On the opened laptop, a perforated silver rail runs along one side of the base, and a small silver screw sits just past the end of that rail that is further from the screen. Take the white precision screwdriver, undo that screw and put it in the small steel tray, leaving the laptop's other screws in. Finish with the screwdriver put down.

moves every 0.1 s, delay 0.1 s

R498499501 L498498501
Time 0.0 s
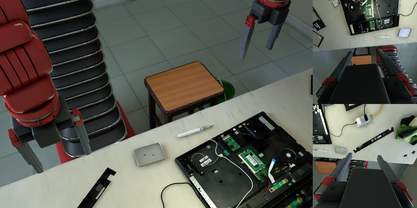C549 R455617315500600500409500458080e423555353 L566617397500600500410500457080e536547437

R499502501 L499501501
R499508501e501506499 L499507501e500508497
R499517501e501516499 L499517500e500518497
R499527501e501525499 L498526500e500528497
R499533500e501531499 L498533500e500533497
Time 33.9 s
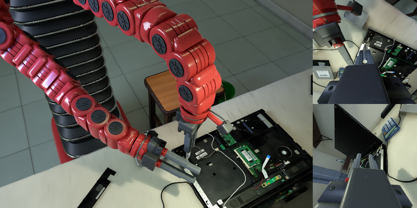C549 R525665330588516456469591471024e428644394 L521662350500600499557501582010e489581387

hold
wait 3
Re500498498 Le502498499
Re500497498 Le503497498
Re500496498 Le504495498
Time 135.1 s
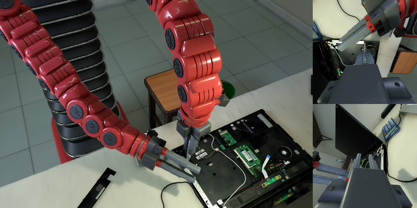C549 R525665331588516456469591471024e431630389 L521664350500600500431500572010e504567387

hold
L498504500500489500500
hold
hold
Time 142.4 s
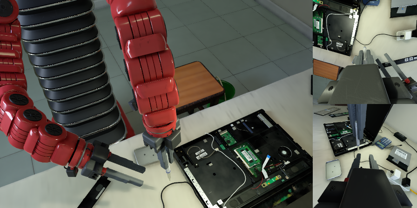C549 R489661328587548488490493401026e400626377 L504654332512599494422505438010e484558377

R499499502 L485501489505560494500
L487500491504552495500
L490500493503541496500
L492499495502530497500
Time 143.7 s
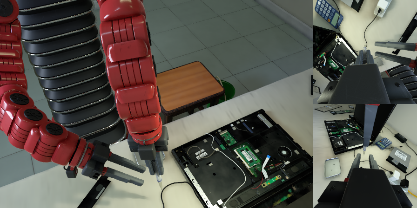C549 R493662328587548489492492401026e403625376 L499655328514599490401515507010e481561377

R525506499
R520503500500500501500
R511503501
hold
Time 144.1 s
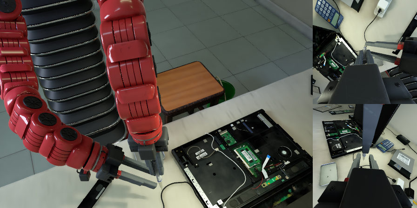C549 R499664328586549489492492401026e411623375 L499655328514599490401515507010e481561377

hold
R501498501
hold
hold
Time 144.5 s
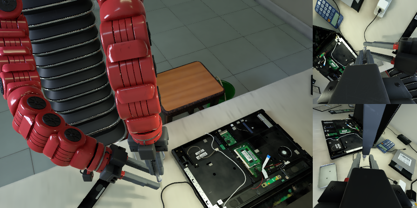C549 R500664328586550489492492401026e411623375 L499655328514599490401515507010e481561377

hold
hold
R499498501500500500474
hold
hold
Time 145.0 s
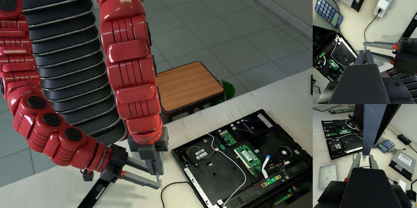C549 R500664328586550489492492401012e411623375 L499655328514599490401515507010e481561377

hold
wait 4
L499498501501501499515
L500498501501501499514
hold
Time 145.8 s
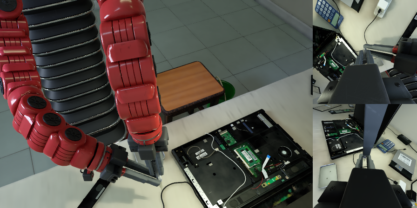C549 R500664328586550489492492401011e411623375 L499655328514599490401515508021e481561377

L500499502500500500500
L499499502
hold
hold
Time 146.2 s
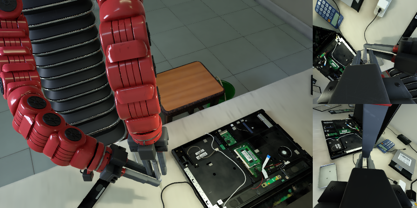C549 R500664328586550489492492401011e411623375 L499655328514599491401515508024e481561377

hold
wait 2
L501497510500500500490
L505496520500499500500
L518499529499496498500e511484512
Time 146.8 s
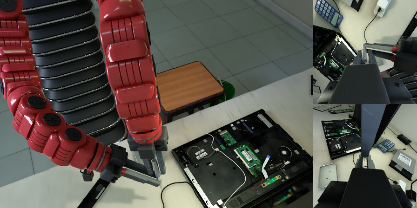C549 R500664328586550489492492401011e411623375 L500654330514598490401515508014e481558378

R500498500501501500500 L532505534499492497500e520495517
R499499497505504500500 L544512535498487497500e530508523
R499500493510508500500 L549519536497484498500e536518528
R497501487517514500500e508489495 L547527536493480499500e536525532
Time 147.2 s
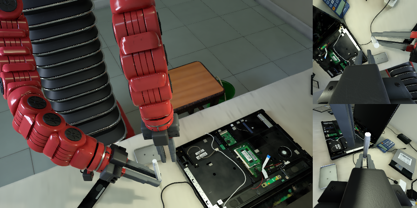C549 R500664327586550488489496401011e412622375 L511657340518598490402518497014e488557384

R495502483523519500500e511485494 L540534535490478501500e535530536
R494502481527523500500e514482494 L527539529485476504500e530534537
R493502479529525500500 L516542521482476507500e527537536
R493503480530526499500 L506540510481478508500e522538530
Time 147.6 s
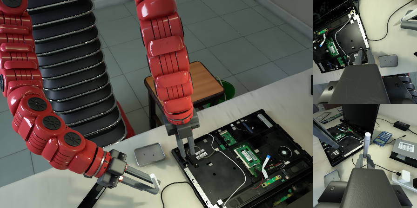C549 R499665321583553484469522408011e414618373 L521669349519597483405514471014e497566394

R492503481531527499500 L501536502483481508500e518536522
R492502481530527498500 L498529498487487506500e513531515
R492504484530527498500 L496524498491492504500e508526507
R491505485530527498500e529460489 L498514498e506516503
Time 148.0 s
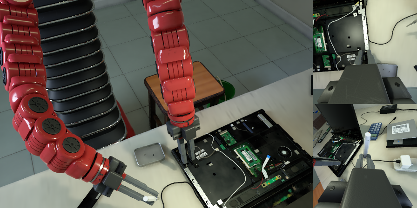C549 R496667314580557479446550432011e420611371 L522679349516594471411501454014e501576400

R493504488530527497500 L498507500e502509499
R492504492530527497500 Le501504499
R492505495530527497500
R492505496529527497500
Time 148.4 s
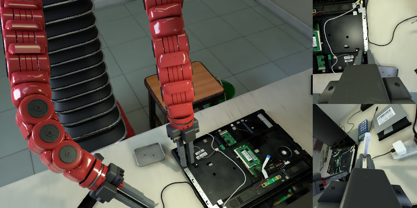C549 R494669310576560475435569469011e427599367 L522681349516594469412500453014e502578400

R492505496529527497500
R492504497529527496500
R491504497529528495500
R490506500529528495500
